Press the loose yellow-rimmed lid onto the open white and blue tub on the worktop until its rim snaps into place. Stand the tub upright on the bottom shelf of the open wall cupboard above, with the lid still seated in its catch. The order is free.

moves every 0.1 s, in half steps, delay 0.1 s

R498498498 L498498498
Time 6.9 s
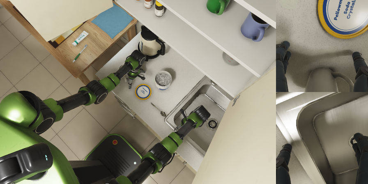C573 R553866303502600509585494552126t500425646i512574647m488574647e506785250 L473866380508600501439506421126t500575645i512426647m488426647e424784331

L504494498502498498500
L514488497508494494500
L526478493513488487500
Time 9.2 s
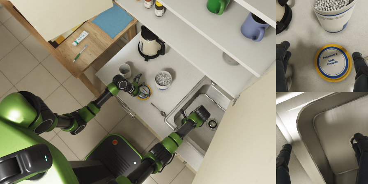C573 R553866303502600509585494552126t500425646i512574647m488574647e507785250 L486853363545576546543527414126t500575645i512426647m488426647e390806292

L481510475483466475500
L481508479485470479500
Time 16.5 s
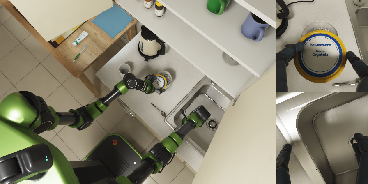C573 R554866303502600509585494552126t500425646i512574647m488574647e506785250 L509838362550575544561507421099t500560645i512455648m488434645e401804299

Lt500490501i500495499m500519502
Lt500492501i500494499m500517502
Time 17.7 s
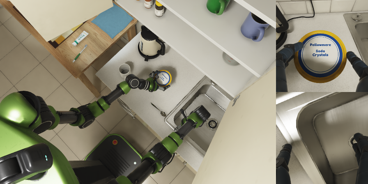C573 R554866303502600509585494552126t500425646i512574647m488574647e506785250 L517842371561559553562507422101t500561645i512452648m488434645e404803302

L508506508t500492501m500517503
L508506506t500490502i500499500m500518503
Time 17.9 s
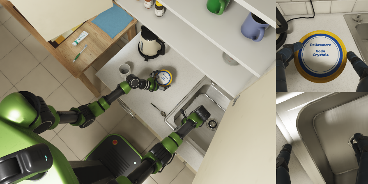C573 R553866303502600509585494552126t500425646i512574647m488574647e506785250 L518842371561559553562507422102t500562645i512451648m488434645e404802302

L506506504t500487502i500502500m500523503
L504506502t500485502i500504500m500524503
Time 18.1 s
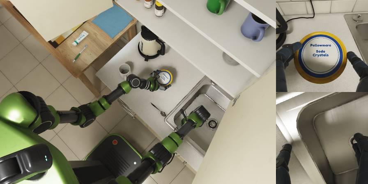C573 R553866303502600509585494552126t500425646i512574647m488574647e506785250 L518843372561559553562507422102t500562645i512450648m488434645e405802302

L502506502t500484501i500504500m500525502
L500506500m500522502
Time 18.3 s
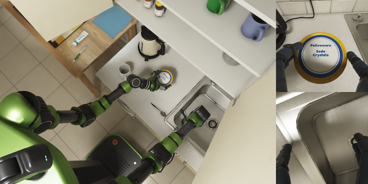C573 R553866303502600509585494552126t500425646i512574647m488574647e506785250 L519843372561559553562507422101t500561645i512452647m488435645e405802303

L500506500t500486502i500501500m500521503
L498504500t500489502i500498500m500520503
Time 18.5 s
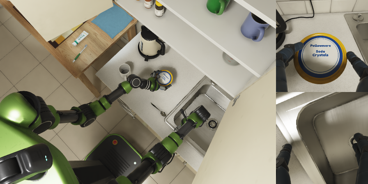C573 R553866303502600509585494552126t500425646i512574647m488574647e506785250 L519844372561559553562507422100t500561645i512454648m488434645e406802303

Lt500492502i500496500m500517503
L498502500t500493501i500494499m500515502
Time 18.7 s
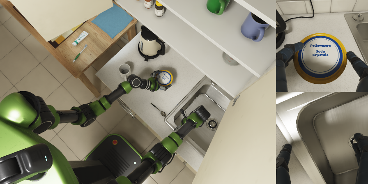C573 R553866303502600509585494552126t500425646i512574647m488574647e506785250 L519844372561559553562507422101t500561645i512453648m488434645e406802303

Lt500492501m500516502
Lt500488502i500501500m500521503
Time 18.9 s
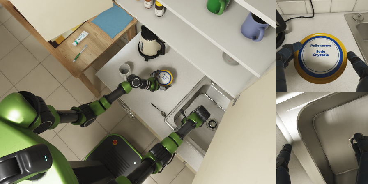C573 R553866303502600509585494552126t500425646i512574647m488574647e506785250 L519844372561559553562507422103t500562645i512449647m488434645e406802303

Lt500485502i500504501m500523503
hold
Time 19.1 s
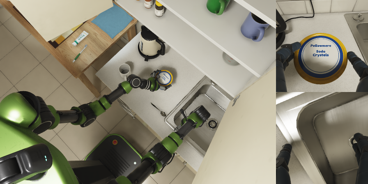C573 R553866303502600509585494552126t500425646i512574647m488574647e507785250 L519844372561559553562507422103t500562645i512449647m488435645e406802303

L498504498t500476501i500510500m500529502
L498506500t500467499i500516499m500537501
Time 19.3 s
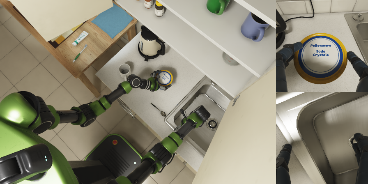C573 R553866303502600509585494552126t500425646i512574647m488574647e507785250 L519844372561559553562507422101t500561645i512452648m488435645e406802303

L498510500t500466499i500515499m500538501
L498512500t500466499i500511499m500541501
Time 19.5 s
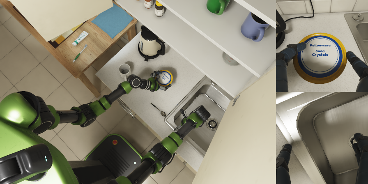C573 R553866303502600509585494552126t500425646i512574647m488574647e507785250 L519845372561559553562507422094t500559645i512462647m488433645e406802303

L498514500t500471500i500503500m500538502
L496518500t500477501i500496501m500534503
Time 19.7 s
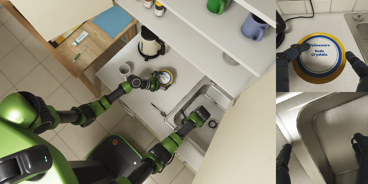C573 R553866303502600509585494552126t500425646i512574647m488574647e507785250 L519845372561558553562507422090t500558645i512468647m488432644e406802303

L496520500t500483501i500491501m500530503
L496524500t500487501i500489500m500527503
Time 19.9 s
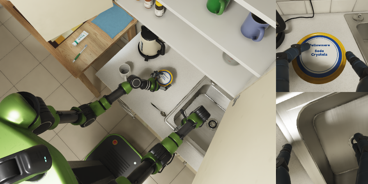C573 R553865303502600509585494552126t500425646i512574647m488574647e507785250 L519845372561558554562507422093t500558644i512464648m488432644e406802303

L496526500t500489502i500490500m500525504
L496526500t500487502i500495500m500526504
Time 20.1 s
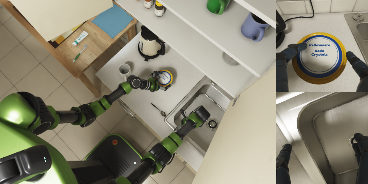C573 R553865303502600509585494552126t500425646i512574647m488574647e507785250 L519846372561558554562507422097t500559644i512458647m488433644e406802303

L498526500t500479501i500504500m500536502
L498528500t500468499i500509499m500534502
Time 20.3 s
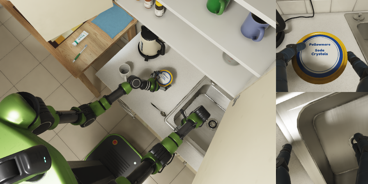C573 R553865303502600509585494552126t500425646i512574647m488574647e507785250 L519846372561558554562508422097t500559644i512458647m488433644e406802303

L500500502500500500500t500466499i500511499m500536502
L498500502498500502500i500510499
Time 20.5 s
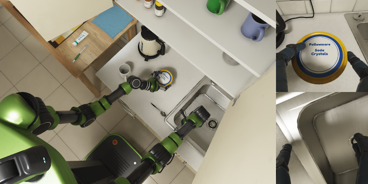C573 R553865302502600509585494552126t500425646i512574647m488574647e507785250 L519846372561557554562508422096t500558644i512458647m488432644e406802303

hold
Lm500539502
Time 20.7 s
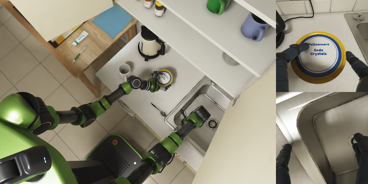C573 R554866303502600509585494552126t500425646i512574647m488574647e507785250 L519846372561558554562508422090t500556645i512466646m488430644e406802303

hold
hold
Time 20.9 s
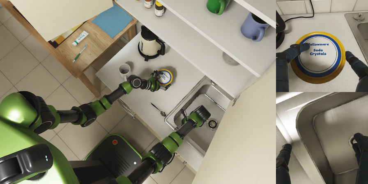C573 R554866303502600509585494552126t500425646i512574647m488574647e507785250 L519846373561558554562508422090t500555645i512467646m488430643e406802303

L496498498500500500500t500473499i500499501m500537503
Lt500476500i500497501m500535503
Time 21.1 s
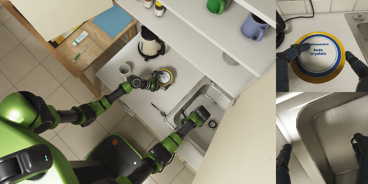C573 R554866303502600509585494552126t500425646i512574647m488574647e507785250 L519846372561558554562508422089t500555645i512467646m488430643e406802303

L498498498
Lt500475500i500499500
Lt500476500m500530504
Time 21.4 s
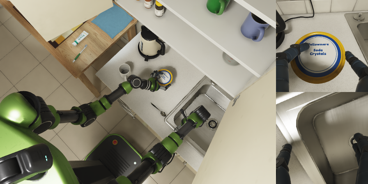C573 R554866303502600509585494552126t500425646i512574647m488574647e506785250 L519846372561558554562508422090t500555645i512466647m488430643e406802303

L496500498t500489501m500516504
L494502498500500498500t500501500m500501500
L494502496502498494500t500502500i500499500m500499500
L494504496504498490500t500503500i500497500m500498500
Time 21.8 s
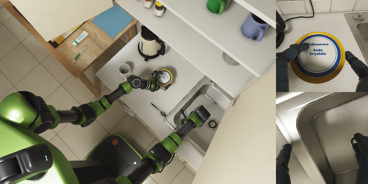C573 R553866303502600509585494552126t500425646i512574647m488574647e506785250 L519846372561558554562508422092t500556645i512465647m488429643e406802303

L494504496507498486500t500503500i500495500m500497500
L494504496509498484500t500508500i500484500m500495501
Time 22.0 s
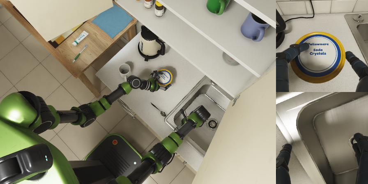C573 R553866303502600509585494552126t500425646i512574647m488574647e506785250 L519846372562556555562507422095t500558645i512465647m488427643e405802303

L494504498509498480500t500514500i500464498m500497502
L496502498511496477500t500511502i500453495m500500503
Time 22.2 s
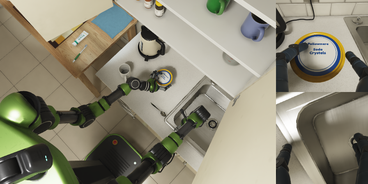C573 R553866303502600509585494552126t500425646i512574647m488574647e506785250 L519846372564552556563506422101t500561645i512461647m488424643e404802302

L496502498511496475500t500508501i500465494m500503503
L496502498513496475500t500504500i500491498
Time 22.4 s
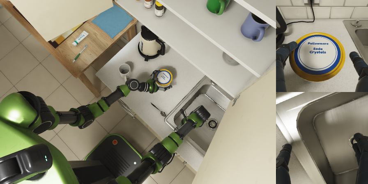C573 R553866303502600509585494552126t500425646i512574647m488574647e506785250 L519846372567547558563505423126t500571645i512431647m488422644e403803301

L494502496513498477500i500507502m500503501
L494502496511498479500i500508503
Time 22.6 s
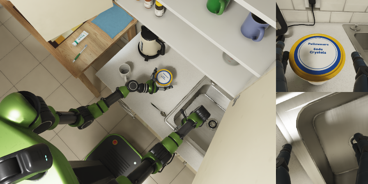C573 R553866303502600509585494552126t500425646i512574647m488574647e506785250 L519846372569541560565503424126t500574646i512418643m488424646e402803300

L496504498511498481500t500501500
L496510500509498484500
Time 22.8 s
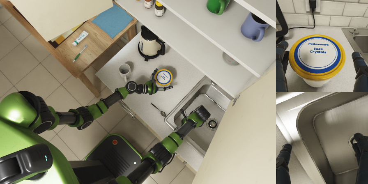C573 R553866303502600509585494552126t500425646i512574647m488574647e506785250 L518847372571534562565501424126t500575646i512425646m488426646e401803299

L498522504507498488500
L498536508
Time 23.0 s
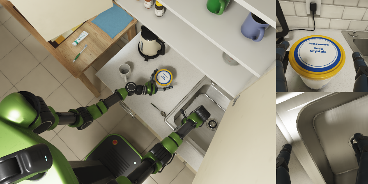C573 R553866303502600509585494552126t500425646i512574647m488574647e506785250 L518847372572529563565500424126t500575646i512425646m488426646e402803300

L500550510
L501556512
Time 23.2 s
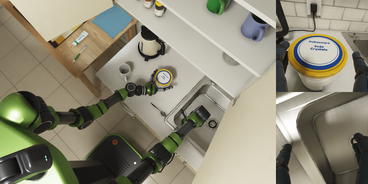C573 R553866303502600509585494552126t500425646i512574647m488574647e506785250 L518849372573527563566500425126t500575646i512425646m488426646e402803300

L498552510
L498538508
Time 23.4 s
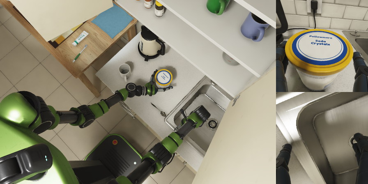C573 R553866303502600509585494552126t500425646i512574647m488574647e506785250 L518854373573526563566500425126t500575646i512426646m488426646e405802302

L498524504
L498512502
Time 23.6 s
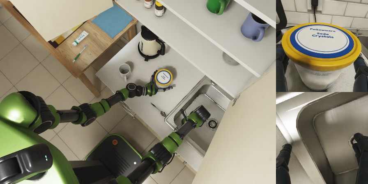C573 R554866303502600509585494552126t500425646i512574647m488574647e506785250 L519858374573526563566500425126t500575646i512426646m488426646e407801305

hold
hold
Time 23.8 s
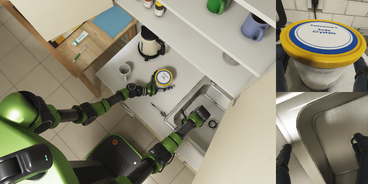C573 R554866303502600509585494552126t500425646i512574647m488574647e506785250 L519859374573526564566500425126t500575646i512426646m488426646e408801305

hold
Lt500499500i500502500m500501500
Lt500491500i500510500m500510500
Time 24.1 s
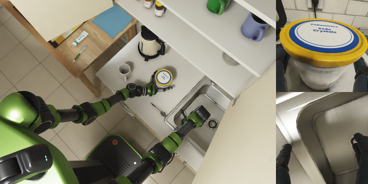C573 R553866303502600509585494552126t500425646i512574647m488574647e506785250 L519859375573526563566500425126t500575646i512426646m488426646e408801305

Lt500488500i500512500m500512500
L498498498t500489500i500512500m500511500
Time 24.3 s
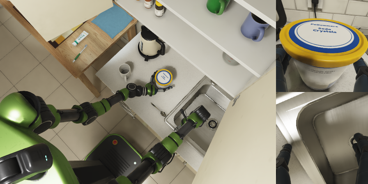C573 R553866303502600509585494552126t500425646i512574647m488574647e506785250 L519859375573526563566500425120t500570646i512432647m488433647e408801306

Lt500490500i500512500m500511500
Lt500490500i500512500m500511500
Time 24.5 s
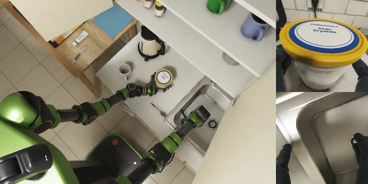C573 R553866303502600509585494552126t500425646i512574647m488574647e506785250 L519859375573526563566500425106t500563646i512439647m488439647e408801306

Lt500490499i500499500m500511500
Lt500496501i500504501m500503501
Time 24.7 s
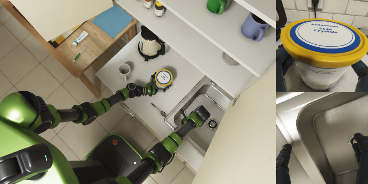C573 R553866303502600509585494552126t500425646i512574647m488574647e506785250 L519860375573526563566500425099t500559646i512443646m488444647e408801305

Lt500484501i500514501m500512501
Lt500473501i500525501m500522501
Lt500470499i500526500m500525500
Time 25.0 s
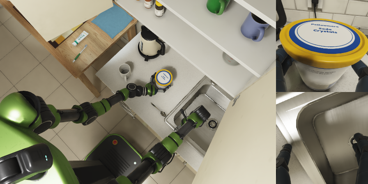C573 R553866303502600509585494552126t500425646i512574647m488574647e506785250 L519860375573527564566500425096t500557646i512443647m488444647e408801305

Lt500468498i500528499m500527499
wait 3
L498484498
L498468498
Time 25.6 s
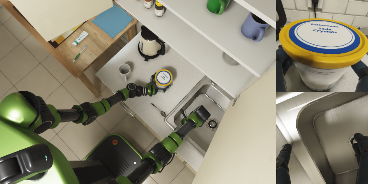C573 R554866303502600509585494552126t500425646i512574647m488574647e506785250 L519860375572527564566500425096t500557645i512443647m488444647e408801305

L498450498
L498434500
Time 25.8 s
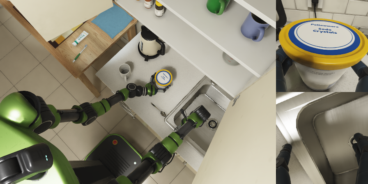C573 R554866303502600509585494552126t500425646i512574647m488574647e506785250 L519858375572527563566500425096t500556645i512443647m488444647e406802304

L494414496
L494394492
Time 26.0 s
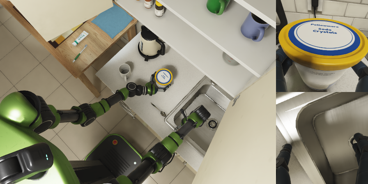C573 R554866303502600509585494552126t500425646i512574647m488574647e506785250 L519855375573527563566500425096t500556645i512443647m488444647e405802303

L489376484
L487364477
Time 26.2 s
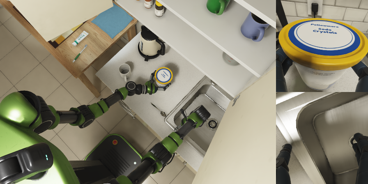C573 R554866303502600509585494552126t500425646i512574647m488574647e506785250 L518848374573527563566500425096t500556645i512443647m488444647e402803301

L483356471500500498500
L480352467
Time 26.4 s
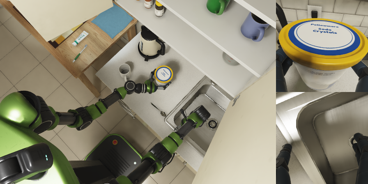C573 R553866303502600509585494552126t500425646i512574647m488574647e506785250 L518838373573527563566500425096t500556645i512443647m488444647e399804298

L478350465
L478348465502502498500
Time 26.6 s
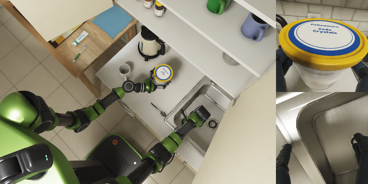C573 R554866303502600509585494552126t500425646i512574647m488574647e506785250 L516824370573527563566499425096t500556645i512443647m488444647e395805294

L480350465
L480350467
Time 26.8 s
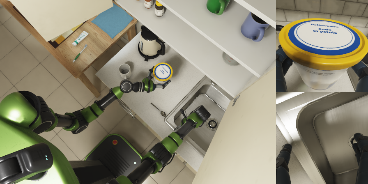C573 R553866303502600509585494552126t500425646i512574647m488574647e506785250 L515813367573527563565499424096t500556645i512443647m488444647e393805293

L480352467
L480350467
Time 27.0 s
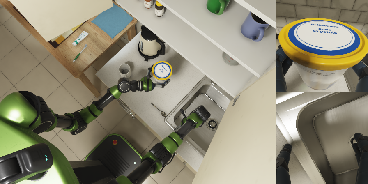C573 R553866303502600509585494552126t500425646i512574647m488574647e506785250 L514805365573527562565500424096t500556645i512443647m488444647e393805293

L481350469
L483350471502502498500
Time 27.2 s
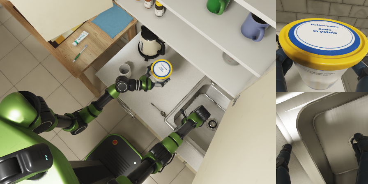C573 R554866303502600509585494552126t500425646i512574647m488574647e506785250 L512793363574527562565500424096t500556645i512443647m488444647e393805293

L489350478
L493348486
